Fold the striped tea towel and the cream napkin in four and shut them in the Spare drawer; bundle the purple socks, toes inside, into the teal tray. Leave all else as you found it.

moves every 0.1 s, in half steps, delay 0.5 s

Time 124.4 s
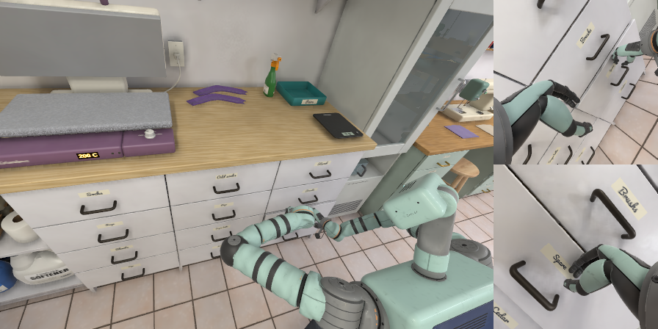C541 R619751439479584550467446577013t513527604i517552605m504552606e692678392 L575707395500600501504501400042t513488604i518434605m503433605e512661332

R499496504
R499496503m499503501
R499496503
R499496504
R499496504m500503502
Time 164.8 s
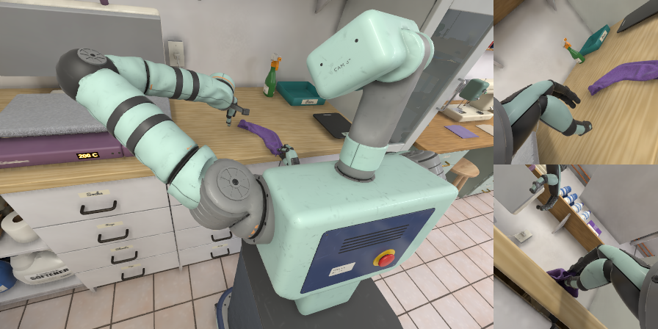C541 R549628423468539586486408536000t513530606i519543606m503541606e633617406 L498600423504598521484521404038t513486604i518436605m503435606e438543344

R494480527467500488500e500460519
R493480530466498486500
R493484530466496486500
R493488530466494486500
R493490530468494485500
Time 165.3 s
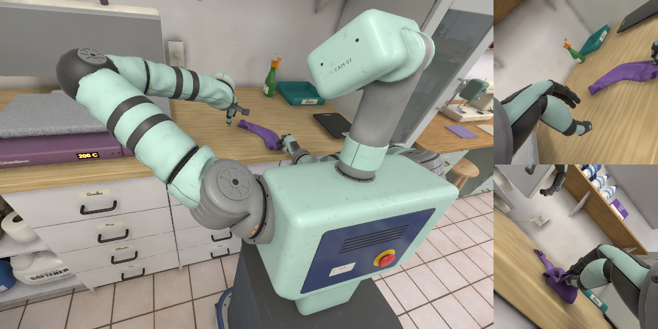C541 R547624428474568568476427563000t513532605i519542605m504540605e634608411 L498601423504598521484521404038t513486604i518436605m503435606e438543344

R493490530468492485500
R493492530468490485500
R493494530468492485500
R493496530466492486500e489460510
R493498530466492486500
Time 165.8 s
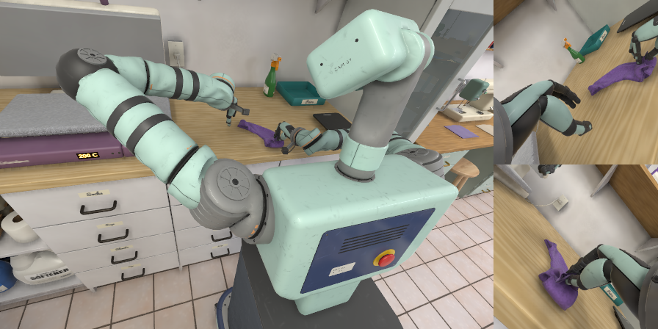C541 R545622436483589543464454581000t513532605i519542605m504540605e634595415 L498600423504598521484521404038t513486604i518436605m503435606e438543344

R491502532468492485500
R489506537470492484500
R489510539469492483500
R489516539469494483500
R490514533474496485500
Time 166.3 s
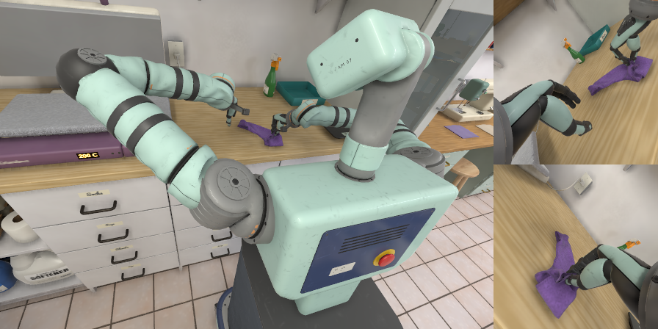C541 R543622444495599512453487587000t513532605i519542605m504540605e632584418 L498600423503598521484521404038t513486604i518436605m503435606e438543344

R493510523482496489500
hold
R500498500
R502496499500500500500
hold
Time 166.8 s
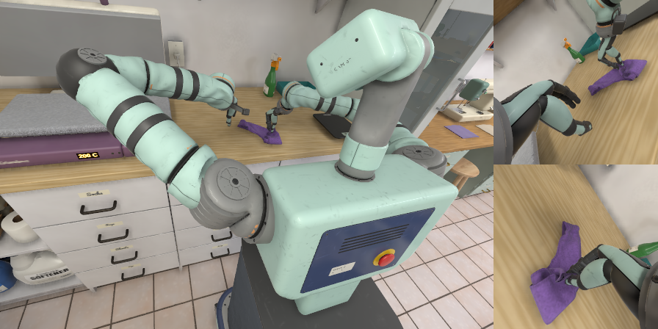C541 R540626454511598483448520583000t513532605i519542605m504540605e620581421 L498601423503598521484521404038t513486604i518436605m503435606e438543344

R501498497
hold
hold
hold
hold
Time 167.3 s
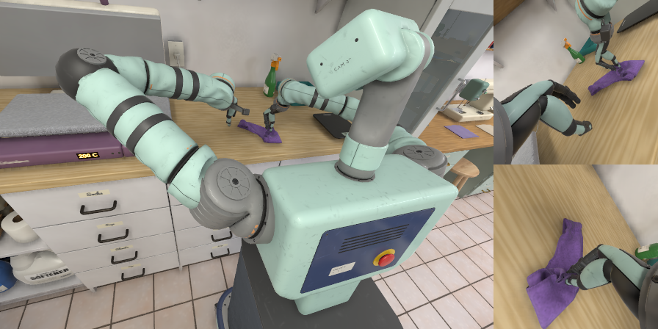C541 R540627455513597479448525582000t513532605i519542605m504540605e617581421 L498600423504598521484521404038t513486604i518436605m503435606e438543344

Re493524498
Re487558494
Re480578490
R502498499e472584484
Re462582479
Re454578475
R501498496502500499500e446574469
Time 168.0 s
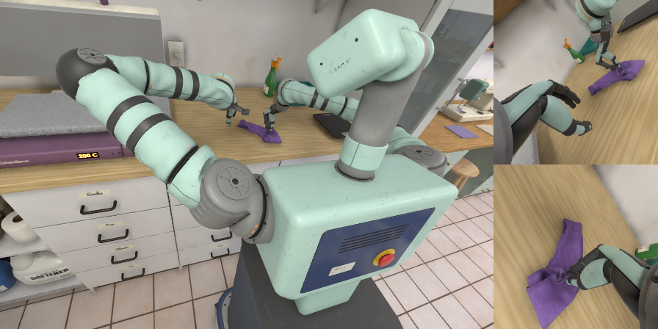C541 R540627455513597479448525582000t513532605i519542605m504540605e616587420 L498600423504598521484521404038t513486604i518436605m503435606e438542344

Re438568463
R499498498e430558459
Rt505535480i496477487m500490494e436542466
R500498500t502517492i498493496m499503499
R499496503t500489500i500519502m499520502
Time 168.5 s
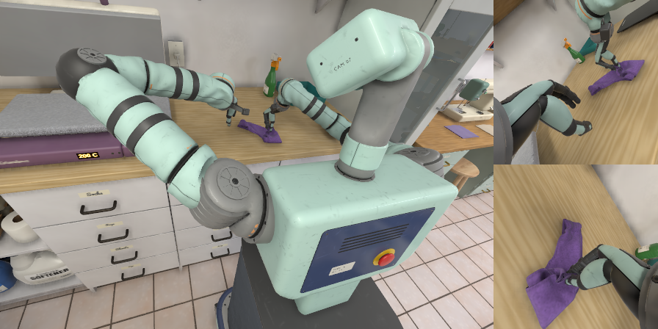C541 R540627455513597479448525582000t513532605i519542605m504540605e606609414 L498601423504598521484521404038t513486604i518436605m503435606e438543344

R497492505t500474500i500529500m499530501
R497494503t501470500i499529499m500527500
R497494503t500480499i499518498
R499488503503502501500t500493499i499506499m500506499
R501478502508504506500
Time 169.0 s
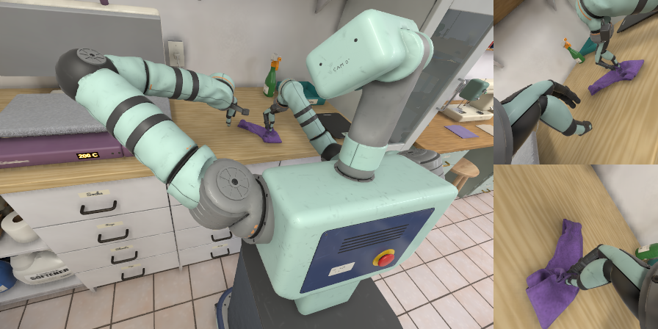C541 R539627456513597479448524582000t512533605i518543606m504542604e595617408 L497601423504598521484521404038t513486604i518436605m503435606e438543344

R502470499516506510500i500499500
R503464497523508512500
R503466495525510513500
R502478493526510515500
R504488492527510512500
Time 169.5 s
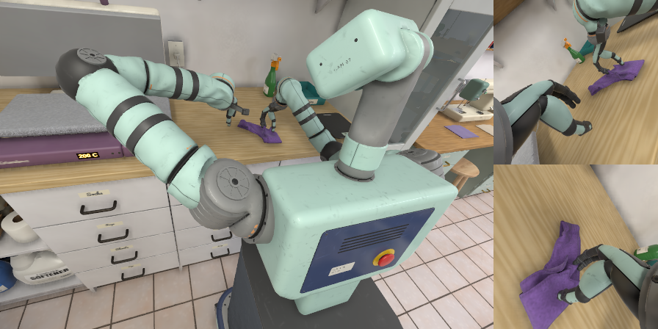C541 R538625457512597481448523582053t512506604i517573605m503572605e595616408 L498601423504598521484521404038t513486604i518436605m503435606e438543344

R504494492527510512500
R504496492527510512500
R505498490527510512500
R505498490525510513500
R504498492522508510500
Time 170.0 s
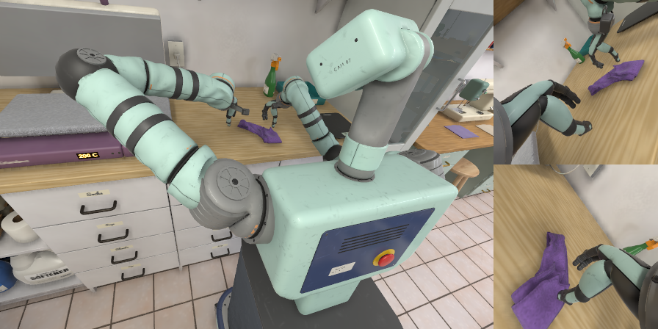C541 R538618458499600502454498589053t512507604i517572605m503572605e600621406 L498600423504598521484521404038t513486604i518436605m503435606e438543344

R503508495517506507500
R503532495517504507500
R503542495514502506500
R503536495
R506524492504498501500
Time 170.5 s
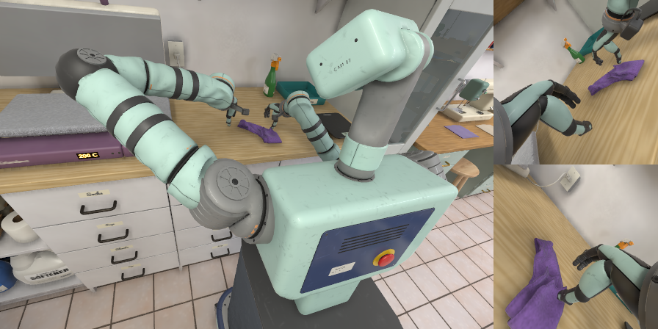C541 R539618457489596528465470589053t512507604i517572605m503572605e607628402 L498600423504598521484521404038t513486604i518436605m503435606e438543344

R513510481507498502500
R521498468508500504500
R530496457512500505500
R536496449516500505500
R540496443516500505500
